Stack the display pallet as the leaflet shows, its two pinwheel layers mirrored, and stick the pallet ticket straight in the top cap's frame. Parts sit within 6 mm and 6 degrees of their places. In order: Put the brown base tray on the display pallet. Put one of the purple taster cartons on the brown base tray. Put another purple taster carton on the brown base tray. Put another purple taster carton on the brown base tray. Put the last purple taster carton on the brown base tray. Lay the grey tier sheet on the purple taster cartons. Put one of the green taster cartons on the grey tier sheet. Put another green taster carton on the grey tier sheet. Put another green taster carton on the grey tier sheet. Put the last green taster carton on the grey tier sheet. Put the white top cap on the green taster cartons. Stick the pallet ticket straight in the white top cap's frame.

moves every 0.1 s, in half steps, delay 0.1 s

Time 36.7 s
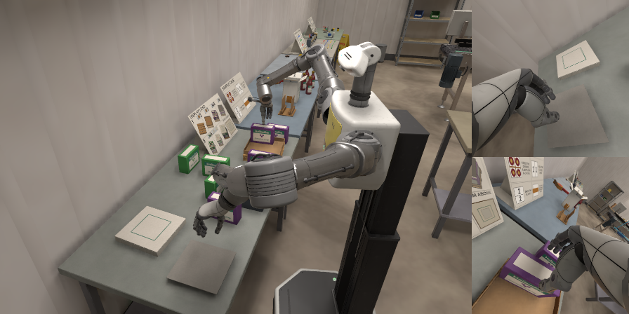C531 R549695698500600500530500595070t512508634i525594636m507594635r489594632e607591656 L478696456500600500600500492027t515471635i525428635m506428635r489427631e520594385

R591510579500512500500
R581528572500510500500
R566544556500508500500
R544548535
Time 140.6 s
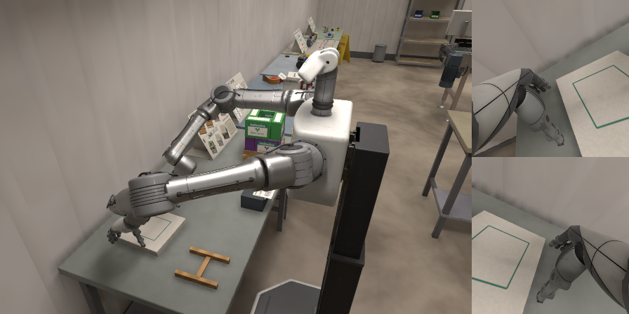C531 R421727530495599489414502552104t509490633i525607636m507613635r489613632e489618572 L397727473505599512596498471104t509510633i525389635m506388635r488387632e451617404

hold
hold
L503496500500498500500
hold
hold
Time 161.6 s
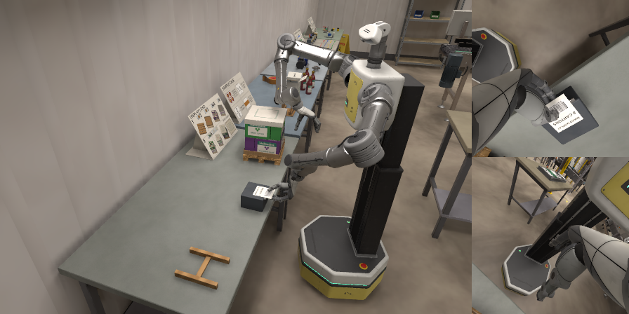C531 R601696661500600500599500488097t509495634i525607636m507609635r489610632e573591724 L542724545414542530460409514018t516466634i526433636m507432635r489456571e608626480

Rt502510500i500494499m500489500r500490500 L501496504t501495500i500506500m500505500
Rt502510500i500493499m500489500r500490500 Lt501496500i500506500m500505500
Rt502511500i500491500m500489500r500489500 L503500503t501496500i500506500m500505500
Rt502511500i500490500m500489500r500489500 Lt501496500i500506499m500506500
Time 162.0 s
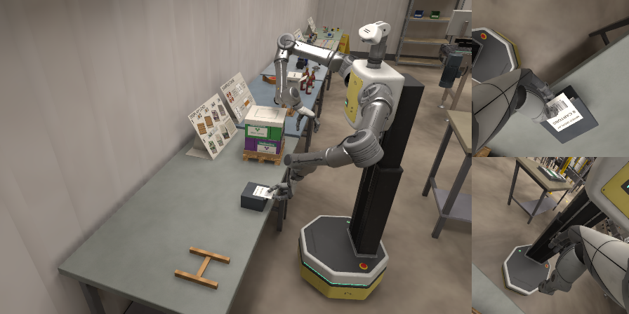C531 R601696661500600500599500488074t511507634i525599635m507595635r489597632e573591724 L542724546414542530460409514005t517460634i526440636m507439636r489456571e608626480

Rt502511500i500489500m500489500r500489500 Lt501496500m500506500
Rt502510500i500489500m500489500r500489500 L501496501
R503496503t501509500i500489500m500489500r500489500 L501494501t500496498i499503499m500501498
R503480503t501508500i500489500m500489500r500489500 L501478501t501491496i498505498m499502497r500500497
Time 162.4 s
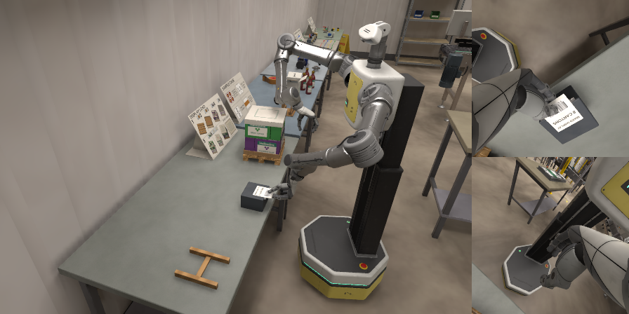C531 R601696661500600500599500488047t514520634i525585635m507581635r489583632e573591724 L542724546414542530460409514000t517458635i526444636m507444636r489456571e608626480

R503460503t501508500i500489500m500489500r500489499 L503456500t501487495i498507498m499504497
R500430503500502500500t501509500i500489500m500489500r500489499e525448515 L506428497t501488496r500500497e512448492
R494406503500506500500t501509501i500489500m500494500r500489500e537434525 L510406499t501489496r500500497e517434489
R473394506500516500500t501509501i500489500m500494500r500495500e548436540 L510388510t501489496i498506497r500500497e520432492
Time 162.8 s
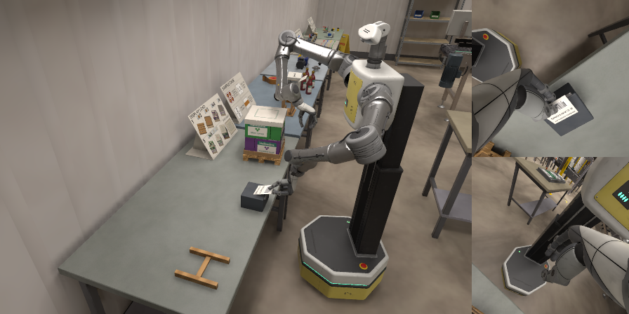C531 R601686661500600500599500487023t515530634i525571636m507567636r489569631e579581728 L542714545414542530460409514000t517457634i526445636m506444634r489456568e611617478

R449398510500530500500t501505500i500495500m500496500r500496500e555448550 L508380526t501489496r500500497e516438496
R422422519500546500500t501504500i500496500r500498500e552468552 L504382543t500489496r500499497e504448502
R404450527500556500500t500503499i500498499m500499499e545488551 L505390558499500499500t500489496r500499497
R396474527500562500500t501507498i499495499m500498499e533502541 L506404582500498497500t500489496r500499497
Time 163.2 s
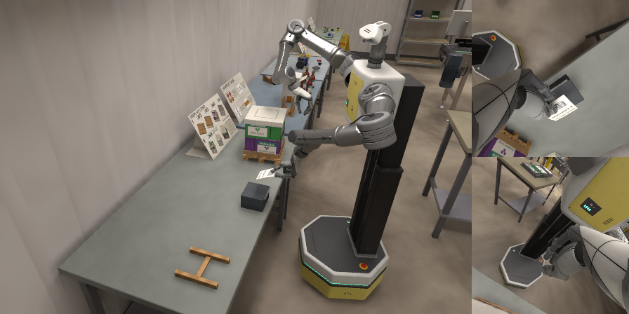C531 R586666664500600500591500458009t516538635i525563635m507562635r489563631e589574739 L544688552415543530460410514000t517457634i525445635m506444635r489455563e613605478

R396486521500564500500t500501500i500499500m500499500e522508529 L507422603499498496500t500489496
R395488520500564500500m500500501e514510520 L509438618499498496500t500489496r500499498
R393488521499564501500m500501500e509508516 L509448626499498496500t500490496
R393492521500564503500 L508456628t500490496r500499499
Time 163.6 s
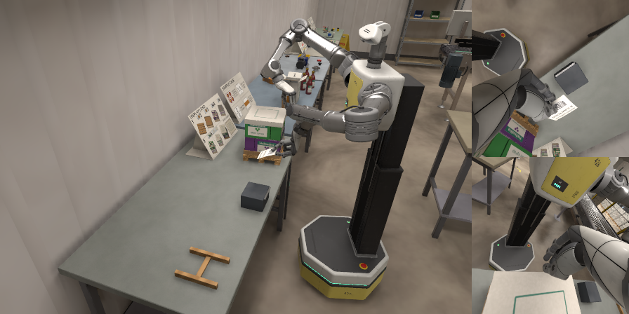C531 R567664667501600500568499427007t517539634i525562635m507562636r489563631e593575743 L545676571416546528457411514000t517457634i525444635m506444635r489455561e594607489

R395496522500564503500 L509458626497498497500t499490497
R396496524500566503500 L512460623499496496500t499490497e388504617
R399494524500564503500 L513458619499496496500t499489497e401494626
R407492524500560503500 L515456615499498496500t499489496e419488624
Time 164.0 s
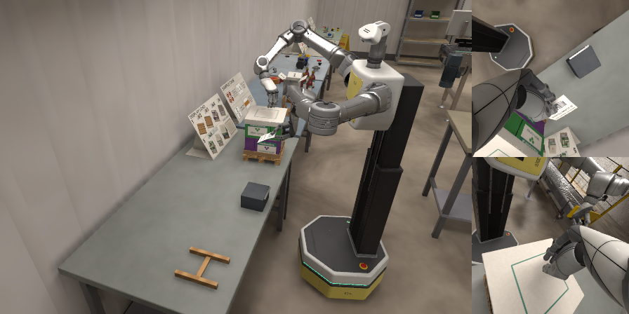C531 R545663671501600500529499404007t517539634i525562635m507562635r489563631e593576744 L546667596416548526454413514000t517457634i525445635m506444635r489454560e571608512

R422492522500552503500 L515454615499498496500t499490496e430486627
R440492515500540503500 L516456619500498497500t499490496e441482635
R462496509500528503500 L517456626500498497500t499490496
R481500504 L518458624499498496500t499490497
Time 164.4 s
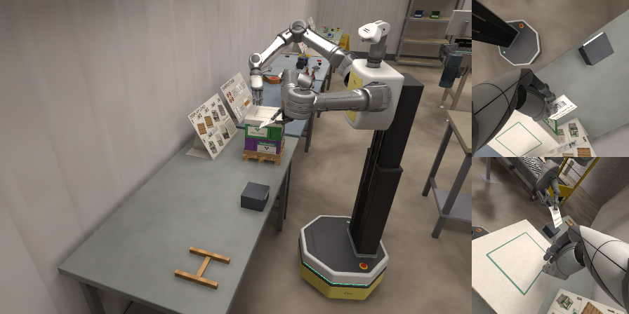C531 R529661675501600499496499400007t517539634i525562635m507562635r489563631e593576744 L549659621417551524451414515000t517457634i525445635m506444635r489454560e558604540

R494498503501506501500 L515454621499498496500t499490497
L514454614500498497500t498490497
R503498497 L511454611502498496500t498490496
L508466613502498496500t498490496
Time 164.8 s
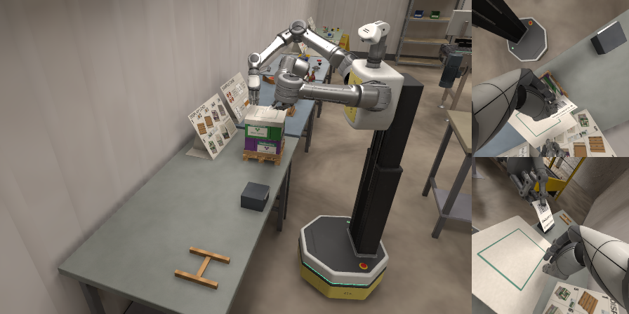C531 R528662676500600500492500400007t517539634i525562635m507562635r489563631e593576744 L551650646419555521448416515000t517457634i525444635m506444635r489454560e554599567

L509484612500500497500t498490496
L509522588501500499500t498490497
L507554557501500499500t498490497
L501560524t498490497
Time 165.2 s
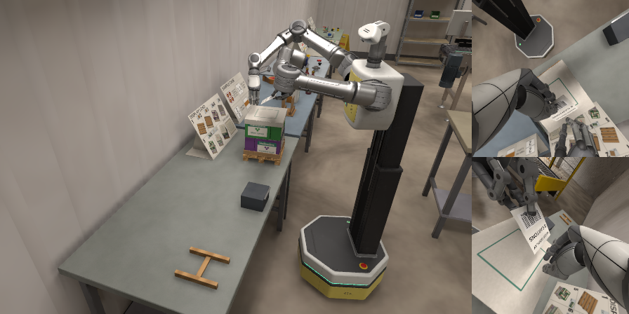C531 R528662676500600500492500400007t517539634i525562635m507562635r489563631e593576744 L553652668420557519444418515000t517457634i525445635m506444635r489454560e556601586

L498548504t498490496m500503498
L499526496t497490496
Lt497490496
L503500497t497490497
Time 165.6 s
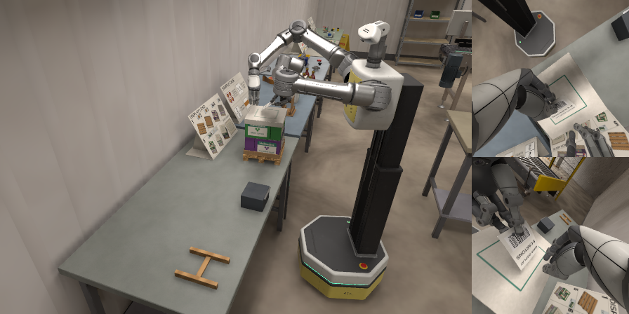C531 R528661675500600500492500400007t517539634i525562635m507562635r489563631e593576744 L552659669420557520445418514000t517457634i525445635m507444634r489454560e556605587

Lt497490497
Lt497490497
Lt497490496
R503498494 L500498494t497490496
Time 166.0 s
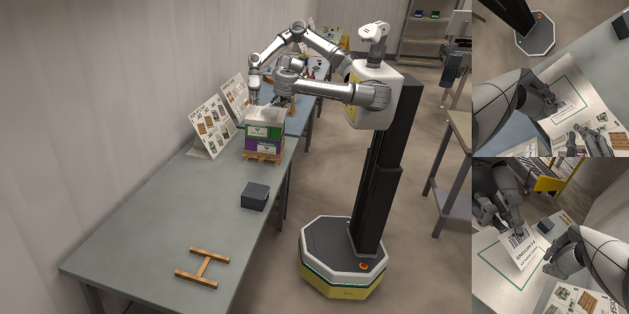C531 R528661676500600500492500400007t517539634i525562635m507562635r489563631e593576744 L552659669420557520445418514000t517456634i525444635m507443634r489454560e556605587

R503496492 L502498493t497490496
Lt497490497
Lt496490497
Lt496490497m500503499
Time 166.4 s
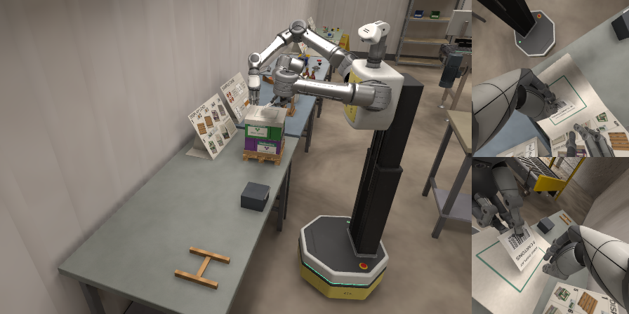C531 R528661675500600500492500400007t517539634i525562635m507562635r489563631e592576743 L552659669420557520445418514000t517457634i525445635m507443634r489454560e556605587

Lt496490496
R503500497t500498500i500503500m500502500r500502500 L500500497t496490496
R504502499t500497500m500503500r500503500 L500506497500500494500t496490496m499504498
R504506499 L499512499499500487500t496490496
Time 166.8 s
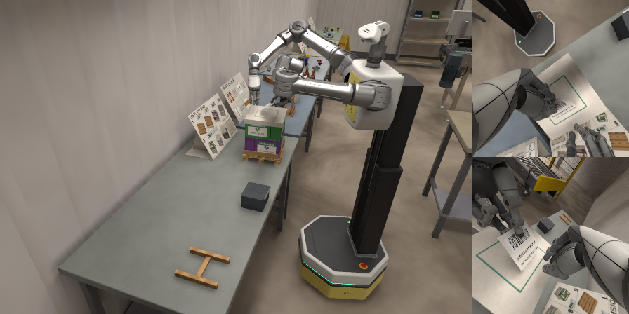C531 R528661675500600500492500400009t516538634i525563635m507563635r489564631e592576743 L552659669421557520444418514000t517456634i525445635m507443635r489454560e556605586

R506508500 L497516500498498480500t496490496
R507510499 L494522500499498479500t496490497
R507510499500498500500 L496528498498500483500t496490497
R507510499 L499530499499500490500t496490497m500504499
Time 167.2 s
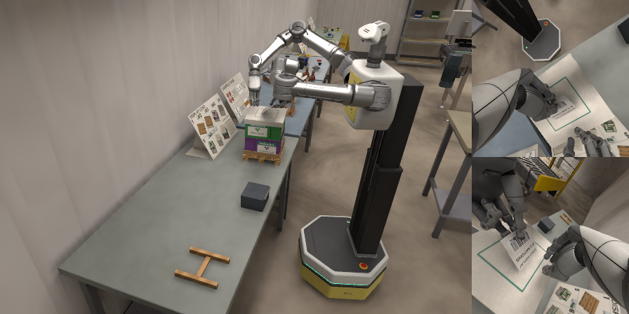C531 R529664675500600500492500400013t516536634i525565635m507565635r489566631e592577744 L551665669430569518433427515000t517457634i525445635m506443635r489454560e555611586

R507506499 L501528499500500494500t496490496
R507504499 L504524499t495490496
L504512499t495490496
Lt495490496
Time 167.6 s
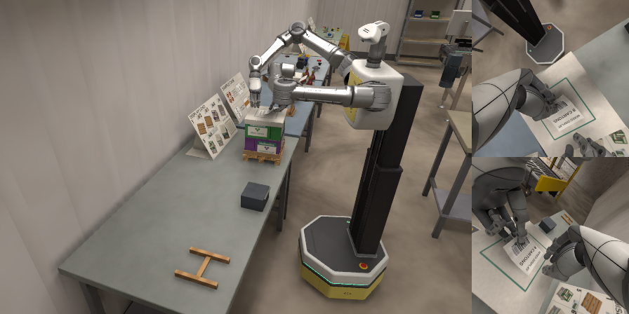C531 R529665675500600500493500400013t516536634i525565635m507565635r489566631e592578744 L551670669432571518431429515000t517457634i525445635m507444635r489454560e555614586

Lt495490496
Lt495490496
Lt495490496i499506498
Lt495489496
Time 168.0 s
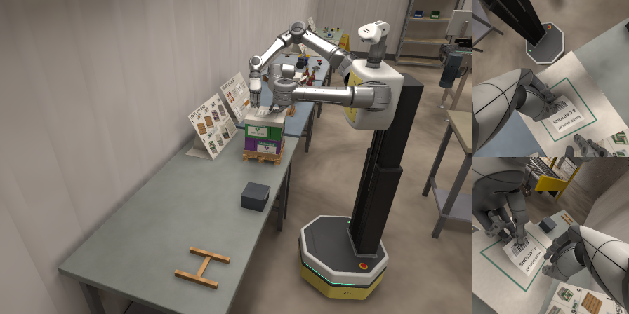C531 R529665676500600500493500400013t516536634i525565635m507565635r489566631e592578744 L551670670432570518431429515000t517457634i525445635m507444635r489454560e555614586

Lt495489496
Lt495489496
Lt495489496
Lt495489496
Lt495489496
Lt495489496
R511502495 Lt495489496
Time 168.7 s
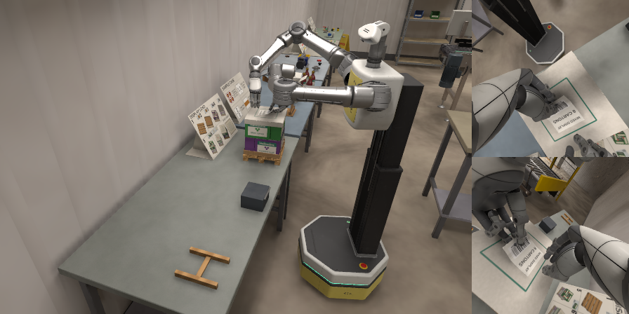C531 R529665676500600500493500400013t516536634i525565635m507565635r489566631e592578744 L551670670432570518431429515000t517457634i526445635m507444635r489454560e555614586

R526508492 Lt495489496
R533518488 L504498499t495489496
R531526490 Lt495489496
R521528491 Lt495489496
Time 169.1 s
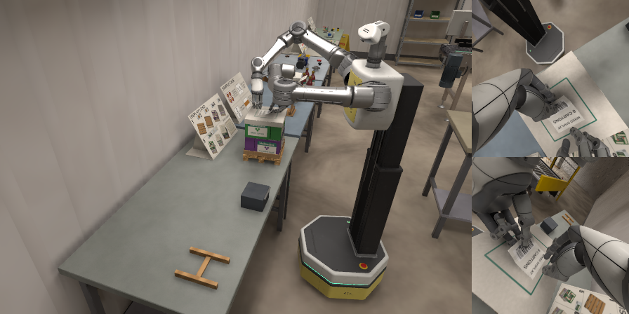C531 R534668674500600500493500400013t516536634i525565635m507565635r489566631e594578746 L551670670432570518431429515000t517457634i526445635m507444635r489454560e555614586

R510524493 L500498497t495489496
R504518496 Lt495489496
R502512496 Lt495489496
R503506497 Lt495489496
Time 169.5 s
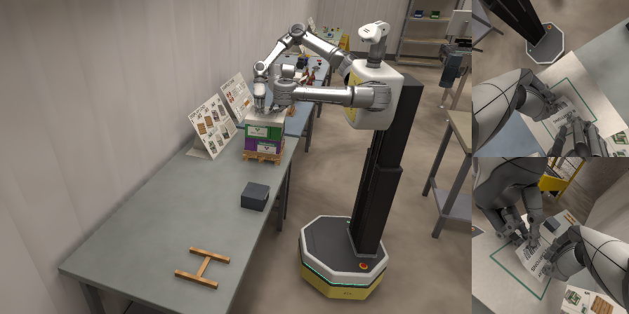C531 R535673674500600500493500400013t516536634i525564635m507565635r489566631e593581746 L551670670432571518431429515000t517457634i526445635m507444635r489454560e555614586

Ri500501500 Lt495489496
Ri500502501 Lt495489496
Lt495489496
Lt496491497i499505498m500503498
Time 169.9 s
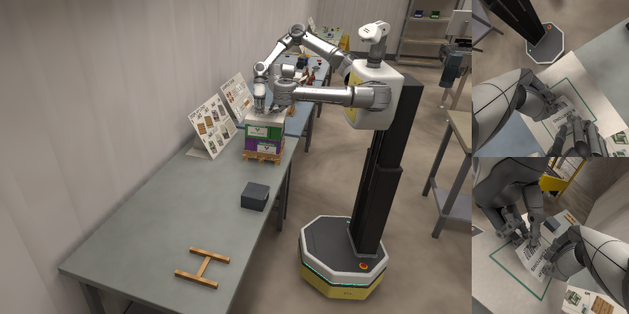C531 R535673673500600500493500400013t516536634i525564635m507565635r489566631e593581746 L551670670431570518431429515000t517457634i526445635m507444635r489454560e555614586

Rt500501500i500503501 Lt498496499i499502499m500501499
L503496497t500501500i500499500m500499500
L503494497
Li500499500m500499500
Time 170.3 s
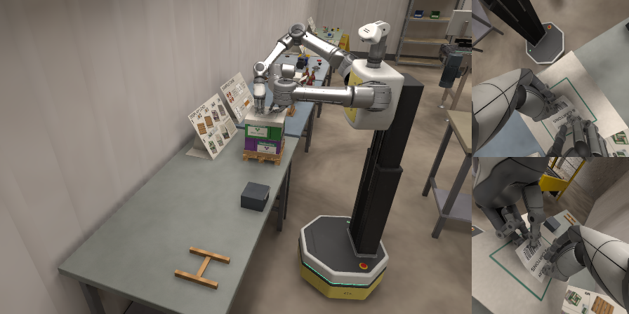C531 R536673673500600500493500400013t516536635i525564635m507565635r489566631e593581746 L551669670431570519431429515000t517458634i526444635m507442635r489454560e555614586

L503494497t500501500i500499500m500499500
Ri500504500 L503494497t500502500i500498500m500498500
L503494497t499506500i501492500m500494500r500501502
Ri500504501 Lt498509500i501488499m500490500r500501505
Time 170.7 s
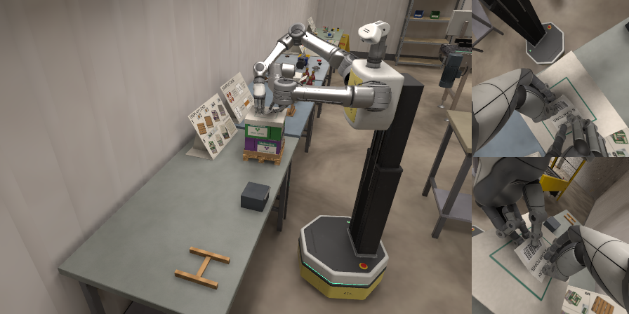C531 R536673674500600500493500400013t516537634i525566635m507565635r489566631e593581746 L551669670432571519431429515004t517461634i526441635m507440635r489454561e555614586

Ri500501501 L503496497t499509500i499484499m500491500r500501506
Ri500499500 Lt499505500i498487499r500501506
Rt500498500i500499500 Lr500501505
Rt500498500i500499500 L506496497i500500501r500501505
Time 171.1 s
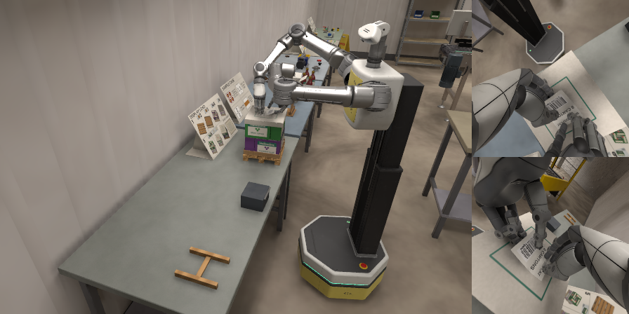C531 R536673673500600500493500400012t516538634i525567636m507565635r489566631e593581746 L551669670431570518431429515025t515469634i525425634m507431636r489456568e555614586

Rt500497500 Li501505501
Ri500499500 Li501506501m500499499
Ri500499500
Rt500498501 L504496496
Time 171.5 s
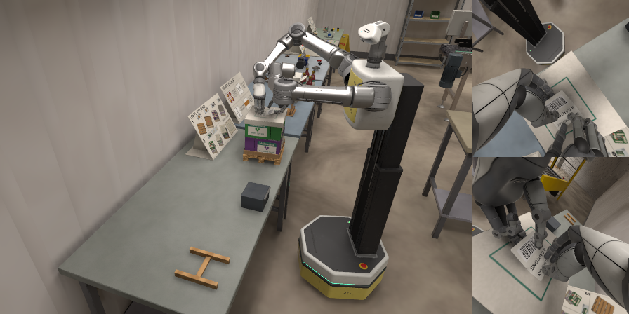C531 R536673673500600499493499400014t516536634i525566636m507565635r489566631e593581746 L551669670431570518431429515023t515469634i526430635m507430636r489456571e555614586

Rt500503499i500497499r500496500 L507496496
Rt500506499i499495499m500499500r500494500 L507498496
Rt500507498m500498499r499500500 L509500497
Rt500507498i499496499r500503500 L510500496
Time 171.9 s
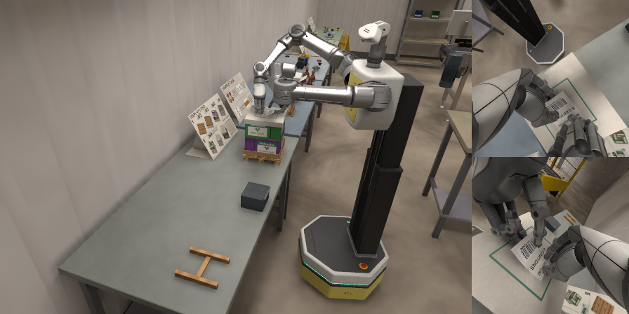C531 R535673674500600500493500400009t517538633i524562635m507565635r489562632e593581746 L552668669431570518431429515023t515469634i526430635m507430635r489456571e555613586

Rt499497501i501503501m500501501 L519498493
Ri501505501 L527496491
Rt499494502i501506501m500501501 L531496490m500501501
Rt499495501i501506501 L531496490
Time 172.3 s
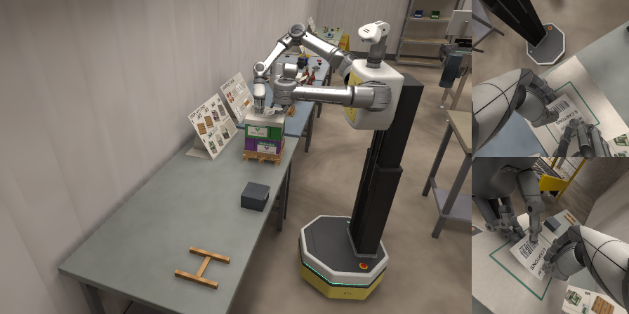C531 R535673673500600500493500400008t517539633i525563635m507564635r489566632e593581746 L556668668431570519431429515022t515469634i526430635m507430635r489456571e555613586

Rt499495501m500501500 L523496492
L511498495
Rt499495501
Ri500502501
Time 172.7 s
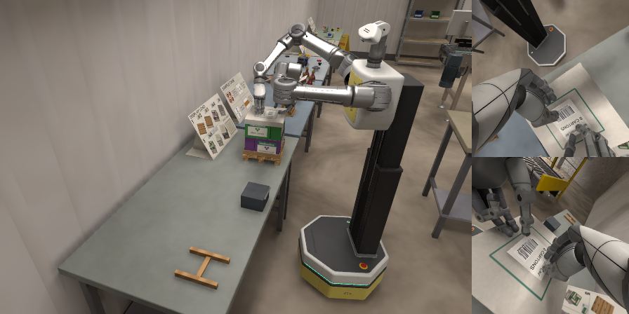C531 R536673673500600500493500400012t516537634i525566635m507565635r489566632e593581746 L560668667431570519431429515022t515469634i526430635m507431636r489456571e555613586

L503498497
R509502497t499495502 L513494496
R519502496 L527490491
R528502495 L539482474
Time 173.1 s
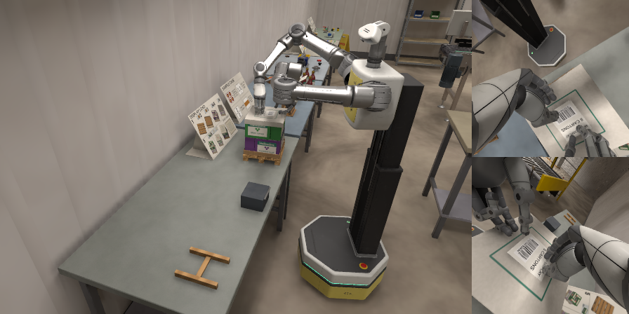C531 R537673673500600500493500400016t516534635i525567636m507565635r489566632e593580747 L563667666431570519431429515022t515469634i526431635m507431636r489456571e555613586

R537504493i500499500 L544474456
R537504490t500499500i500498499 L540466443
R540504490 L532462434
R540504490t500501499 L523462431
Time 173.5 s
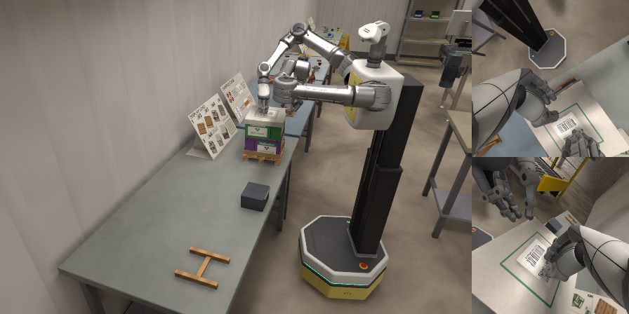C531 R543673672499600500493500400017t515532635i525565635m507565635r489566632e596578748 L570661657431570519431429515022t515469634i526431635m507431636r489456571e554609579

R540502487t500502499 L520466434
R539500488t500502499 L516470447
R537498490t500502499 L512476461
R530486491t500502500e511500509 L509486478
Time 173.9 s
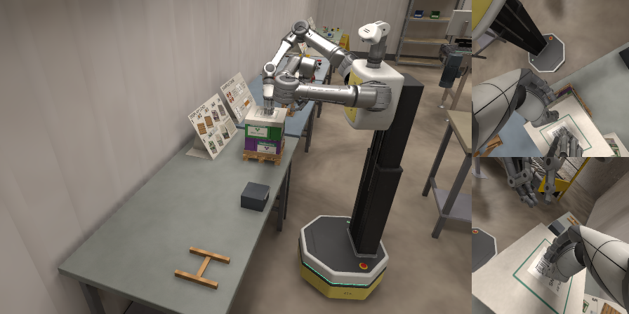C531 R551673670500600500493500400014t516535634i525565635m507565635r489566632e598577750 L573655645431570519431429515022t515469634i526431635m507431636r489456571e554606570

R519474493e511496509
R510474496 L503498497
hold
hold
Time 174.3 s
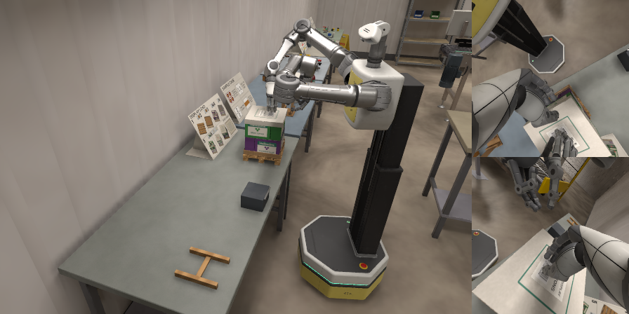C531 R553669669500600500493500400013t516536634i525565635m507565635r489566632e600575751 L573654645431570519431429515022t515469634i526431635m507431636r489456571e554605570

hold
R507488510t500497500i500503500m500502500r500503500 L505492487t500502500i500497500m500497499
R515474524t499494500i500506500m500506500r500506500e529502522 L509486478t499506500i500494500m500493499
R526454545t499491500i500509500m500509500r500509500e553502538 L514478465t499509500i500491500m500490500
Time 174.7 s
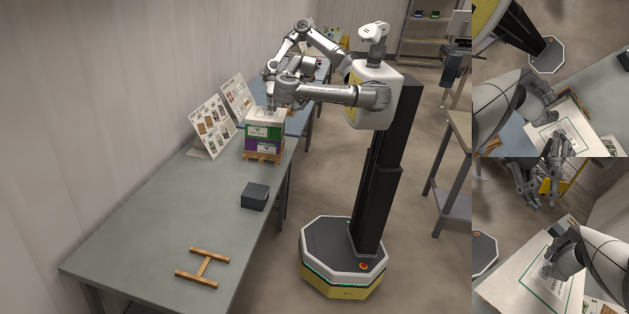C531 R553667672500600500493500400018t516533634i525568635m507568635r489569632e603575753 L574653643432571519431429515027t515471634i526428635m507428635r489456571e554604568

R534440559t498490499i500510500m500511500r500510500e571504549 L515470455t498511500i500489500m500489500
R538428569t498489499i500511500m500511500r500511500e583502551 L516460444t498511500i500489500m500489500
R542424573t498489500i500511500m500511500r500511500 L516458438t498511500i500489500m500489500
R540424572t498489500i500511500m500511500r500511500 L514462442t499509500i500491500m500491500
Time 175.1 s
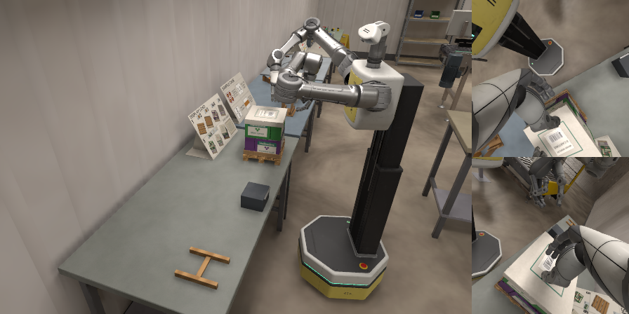C531 R561654686499600499493499400045t514521634i525581635m507581635r489582632e621575763 L577646633431570519431429515054t513484634i526414636m507414635r489456571e555600559

R538432566t498490500i500510500m500510500r500510500 L511468451
R530448552 L507476463
R519466535 L505484476
R509482516 L503492486
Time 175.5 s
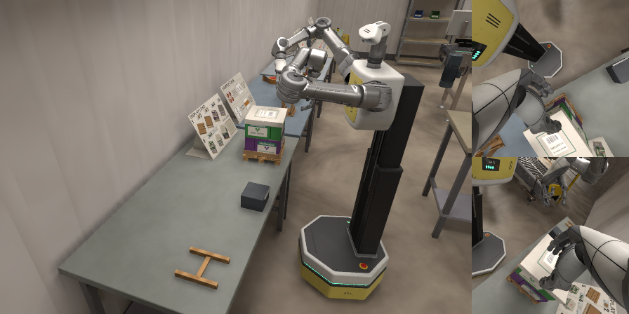C531 R567642698499600499493499400064t512511634i525591635m507591635r489592632e635576769 L578641625432570519431429515064t512489634i526409636m507409635r489456571e556597552

hold
hold
hold
hold
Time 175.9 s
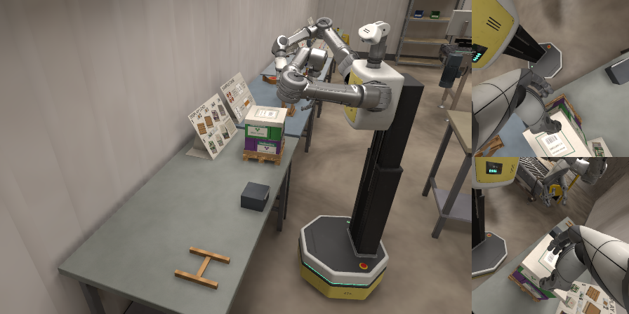C531 R567642698500600500493500400064t512511634i525591635m507591635r489592632e636576769 L578641625432571519431429515064t512489634i526409636m507409635r489456571e556597551

hold
hold
hold
hold
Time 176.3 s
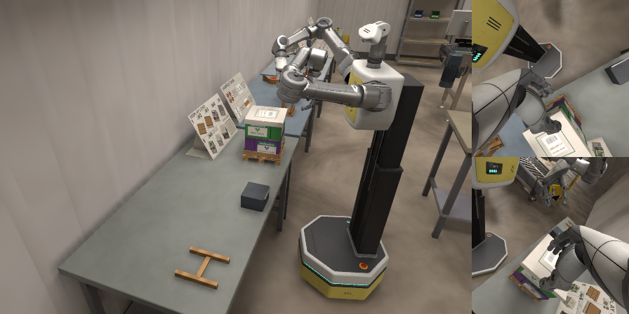C531 R567642698500600500493500400064t512511634i525591635m507591635r489592632e636576769 L578641625432570518431429515064t512489634i526409636m507409635r489456571e556597551

hold
hold
hold
hold
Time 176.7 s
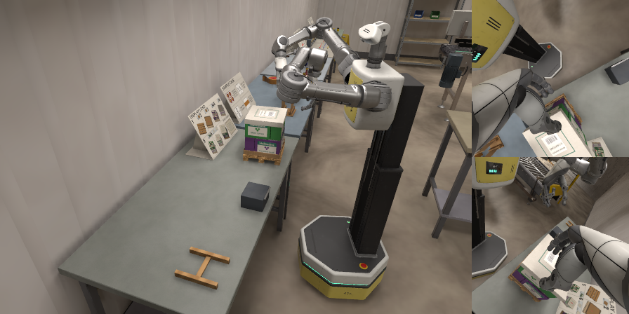C531 R567642698500600500493500400064t512511634i525591635m507591635r489592632e636576769 L578641625432571518431429515064t512489634i526409636m507409635r489456571e556597551

done
